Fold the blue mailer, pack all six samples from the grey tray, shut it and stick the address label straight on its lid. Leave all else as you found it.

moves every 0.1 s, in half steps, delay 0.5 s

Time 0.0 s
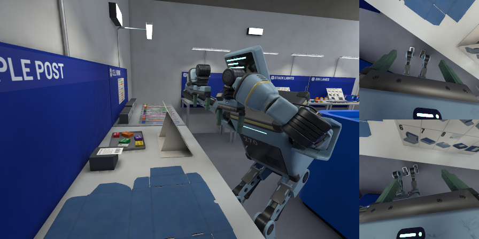C514 R533547508500600500449500586110e520528576 L554553431501600500450500587110e595533376

hold
R500498500 L500496500
R500490500e498494498 L500490500e502490500
R502480500e500484498 L502480500e504478503
R502472500e504472501 L502472500e506470503
R502464500e506464503 L500464500e506464503
R500456500e506458503 L500458500e505456505
R500450500e508454501 L500452502e507452507
R500450500500500502500e508456499 L500450500500500502500e505454509
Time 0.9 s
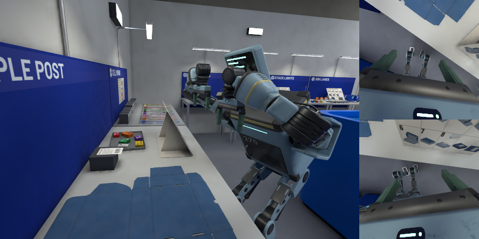C514 R533544508500600500449500586110e520526575 L554551431501600500450500587110e595531377

R500456500e506460501 L500454500e505460507
R500462500e504464501 L500462500e505462505
R500464500e504462503 L500462500e505460505
R500460500e506460503 L500458500e505458505
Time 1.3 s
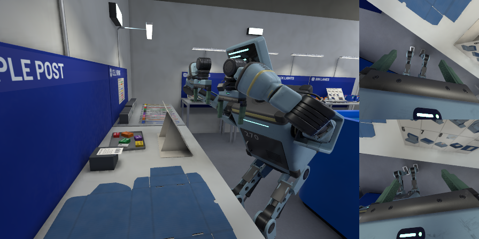C514 R533535509500600500449500586110e522517576 L554541431501600500450500587110e597522378

R500460500e506460503 L500460500e505460505
R500458500e506460503 L500460500e503460505
R500454500e506456503 L500456500e505456505
R500454500e508454503 L502452500e505452507
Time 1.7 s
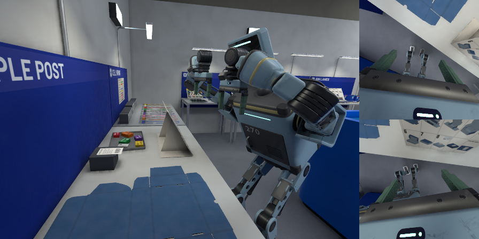C514 R533526509500600500449500586110e523508576 L554532431500600500450500587110e598513379

R502458500e506458503 L502456500e505456505
R502456500e506458503 L500458500e505456507
R500458502e506458503 L500458500e507456505
R500454502500500502500e508456503 L500454502498500502500e507454507
